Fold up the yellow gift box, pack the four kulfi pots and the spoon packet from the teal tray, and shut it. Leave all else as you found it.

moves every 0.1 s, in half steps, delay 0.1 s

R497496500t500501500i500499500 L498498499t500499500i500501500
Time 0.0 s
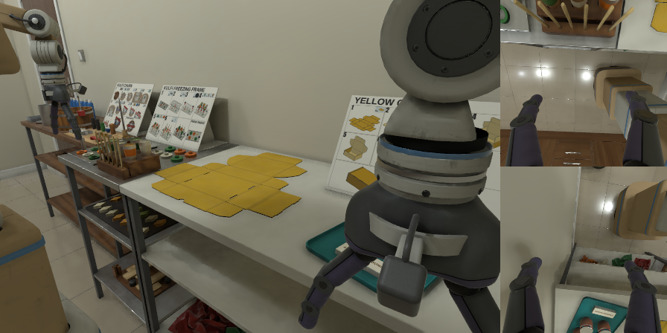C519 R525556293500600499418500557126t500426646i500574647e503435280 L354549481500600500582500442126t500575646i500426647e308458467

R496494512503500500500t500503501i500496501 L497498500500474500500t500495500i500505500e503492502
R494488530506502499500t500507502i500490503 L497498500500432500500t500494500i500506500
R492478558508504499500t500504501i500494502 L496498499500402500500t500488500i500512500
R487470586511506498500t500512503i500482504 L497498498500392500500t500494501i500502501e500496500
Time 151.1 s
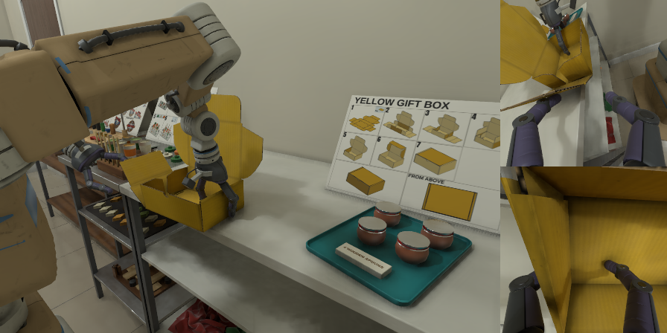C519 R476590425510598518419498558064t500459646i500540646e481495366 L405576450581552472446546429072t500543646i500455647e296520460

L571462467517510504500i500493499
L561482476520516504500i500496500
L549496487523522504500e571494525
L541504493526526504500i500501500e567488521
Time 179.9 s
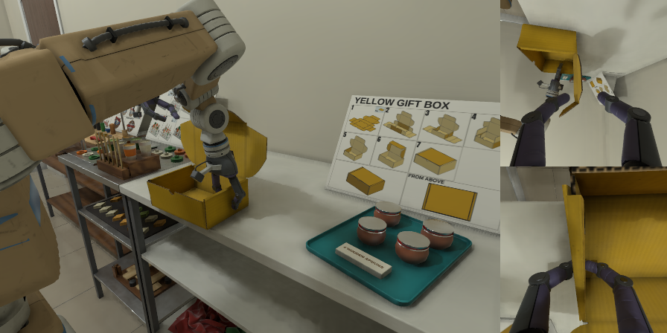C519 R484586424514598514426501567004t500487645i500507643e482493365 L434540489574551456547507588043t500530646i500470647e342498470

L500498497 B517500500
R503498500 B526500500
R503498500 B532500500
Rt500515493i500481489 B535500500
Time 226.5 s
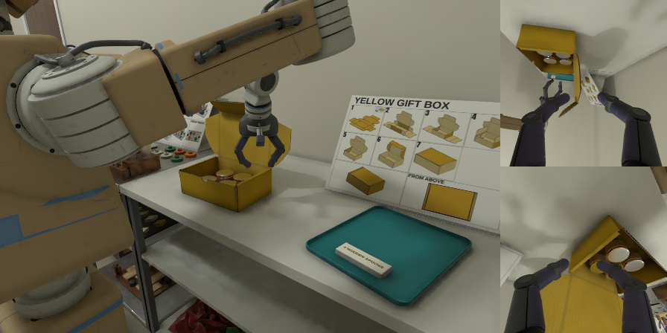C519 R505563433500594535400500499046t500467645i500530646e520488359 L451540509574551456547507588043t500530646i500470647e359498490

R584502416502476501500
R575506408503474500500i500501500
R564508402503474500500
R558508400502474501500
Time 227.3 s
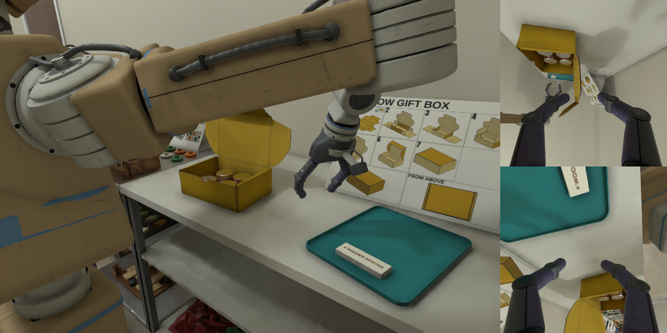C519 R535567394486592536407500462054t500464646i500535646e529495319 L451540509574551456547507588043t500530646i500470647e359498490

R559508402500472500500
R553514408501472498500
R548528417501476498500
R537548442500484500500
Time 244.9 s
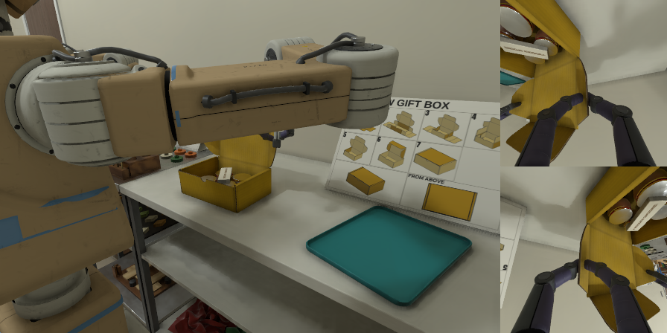C519 R514550449506566575401496511000t500493645i500506645e529506345 L461549491572566521467506594000t500506645i500493646e358497490

R473494503489538501500 L508500475499462513500
R469492505489538501500e453440584 L511500472497460513500
R466494505489536501500e442426582 L513500469497462513500t500472481i500539471e601454445
R472494505489530501500e445440566 L510500474498470511500e580460448
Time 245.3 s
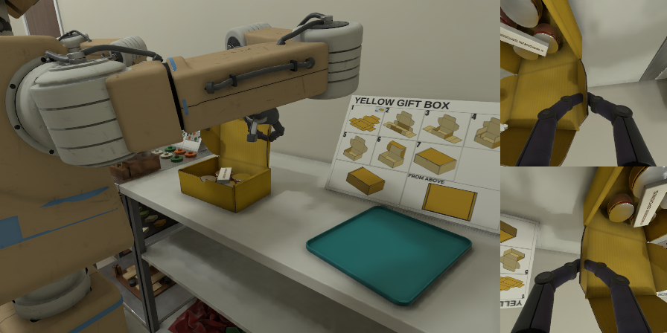C519 R509550449525571566407498537000t500493645i500506645e522498359 L463549487559571539442504581000t500507645i500494645e375488484

R479494503492522501500e455462548 L507500480498478509500e558472458
R486496501 L503500487498488506500e531488477
R490496499497504500500 Le515496489
hold
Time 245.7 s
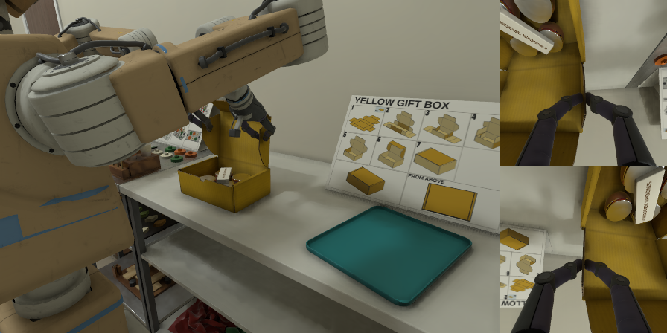C519 R506550450535574557414500552000t500494645i500506645e514489369 L464549484548574547429502571000t500506645i500494645e386482476

R496496499
hold
R494498498t500526483i500464474 Lt500475483i500536475
R487500497501504498500t500522487i500469480 L501504487501498498500t500478487i500531481
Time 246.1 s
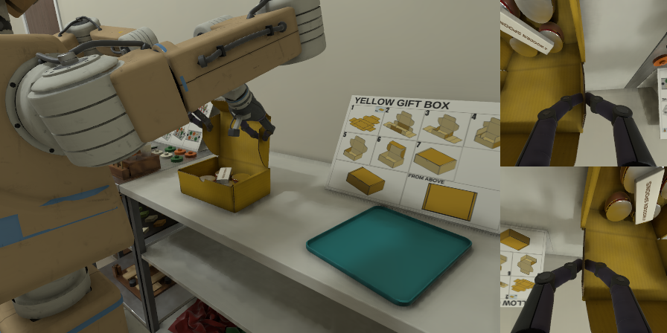C519 R506550449535574557415501552000t500494645i500506645e513488369 L464549483548574547429501571000t500506645i500494645e387481476

R478502494505508497500t500519489i500473484e481488518 L500506479507496495500t500481489i500527484e521494482
R470504492508510494500t500517491i500476487e468478528 L498510472511498494500t500483491i500524487e528486471
R464508490509510489500t500516492i500478488e457474534 L498514469512500492500t500485492i500522489e532482467
R463512484509502489500t500515493i500479489e464478527 L489518470512506495500t500486492i500520489e525484471
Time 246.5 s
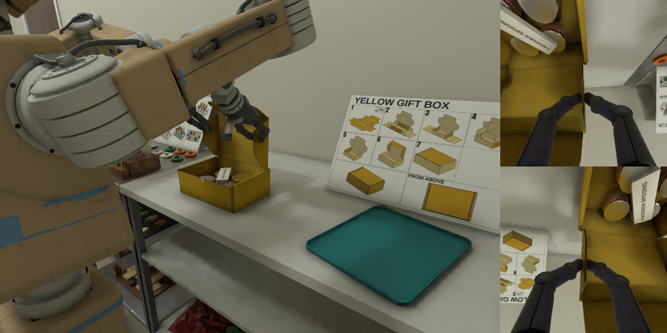C519 R502551448542570558418502557000t500493645i500507646e510486372 L464550480550569552428500569000t500507645i500493646e390479472

R469520478508492488500t500514493i500480489e475482513 L481524473511510496500t500486493i500520490e518486476
R471530469506488487500e470486519 L475534471514510499500t500487493i500519490e528490468
R471538467506490484500t500513494i500481490e455492533 L474540469517508499500t500488494i500518491e546498453
R477538472503492484500e447496539 L480538477517508499500e549506453
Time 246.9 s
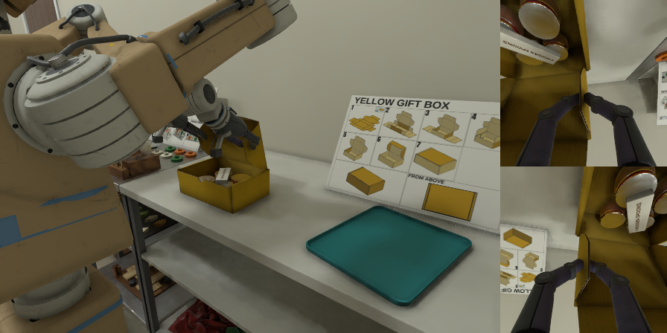C519 R497555444546562564416506554000t500493645i500507646e502481377 L460554474556561556432495573000t500507645i500493646e395476466

R483532480502492486500i500482491e446498538 L485532484514508499500e542510457
R488526487501494487500e451500532 L488524489513506501500i500517491e537510463
R491520489501494490500e461506527 L491518492510506501500e529508467
R494514492e480506514 L495510493
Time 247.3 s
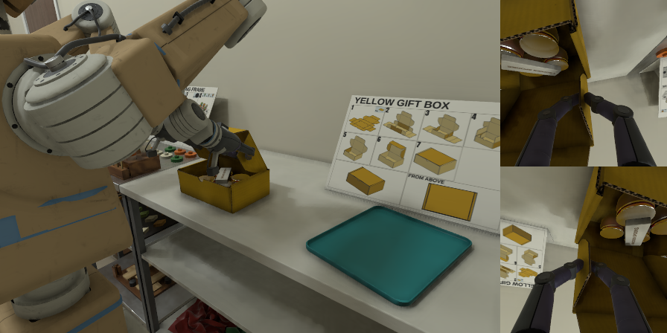C519 R494561440548555568414514550000t500493645i500507646e491480385 L457560471560555559436488576000t500507645i500493646e404477456

R495508496498498499500 L498504496
hold
hold
R498502499 Lt500491496i500513494
Lt500497499i500505498
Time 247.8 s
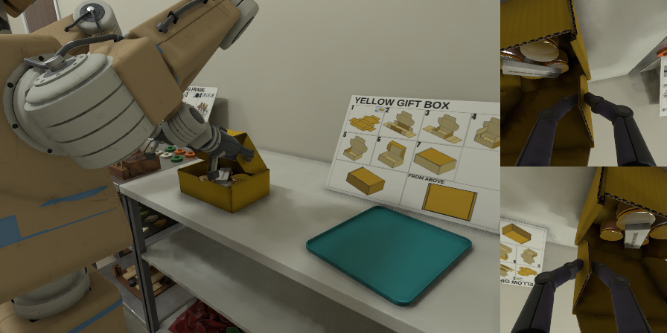C519 R494562439548554569414515549000t500493645i500507646e488480386 L457561471560554559436488576000t500507645i500493646e406477453

Lt500501500i500499500
Lt500503500i500497500
Lt500504500i500495500
Lt500512500i500488500
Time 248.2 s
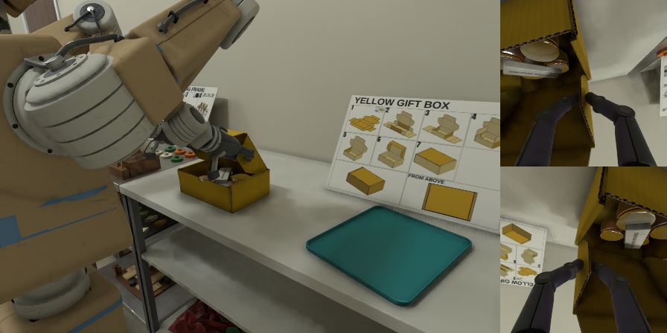C519 R494561439548554569414515549000t500493645i500507646e488480386 L457561471560554559437487576003t500510645i500491646e406477453

Lt500513500i500490500
Lt500510500
Lt500501500
Rt500512494
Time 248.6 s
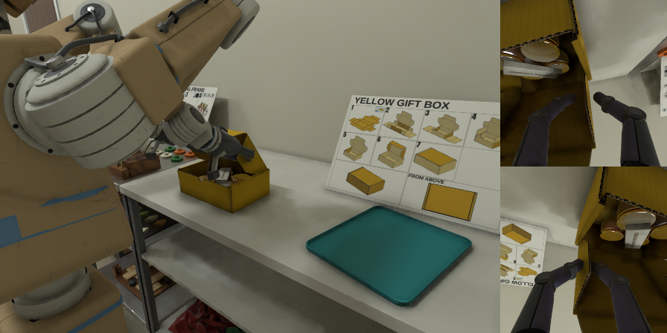C519 R494561439548554569414515549000t500493645i500507646e488480386 L457561471560554559437487576027t500524646i500481646e406477453

hold
hold
hold
L493500496497506500500
L485502492493514502500
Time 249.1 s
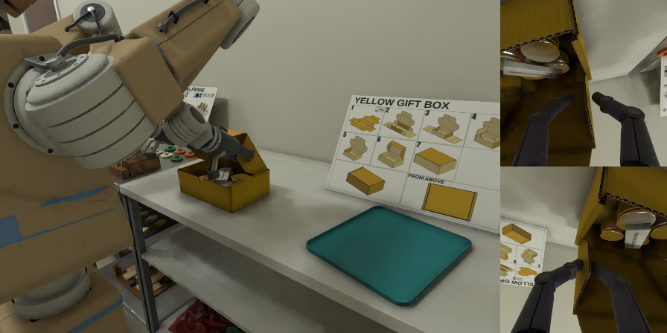C519 R494562439548554569414515549000t500493645i500507646e488480386 L457561471560554559437487577024t500521645i500480646e406477453

L477504490489520501500
L472506486484524500500
L469506484483528501500
L468504485484528500500t500502500i500498500
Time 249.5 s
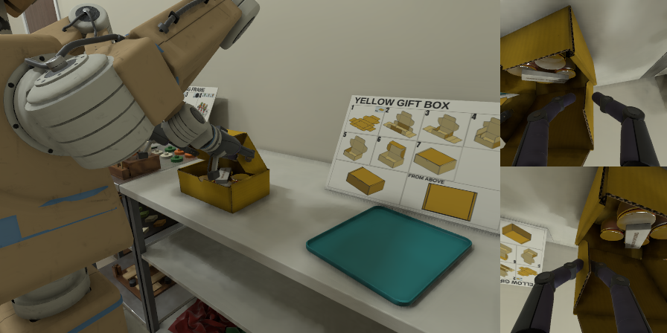C519 R494562439548554569414515549000t500493645i500507646e488480386 L453563468567559544449494586024t500521645i500480646e397477465

L466496497489532498500
L464490514493534499500t500505500i500495500
L459482528497536497500
L458478533500538494500t500505500i500494500
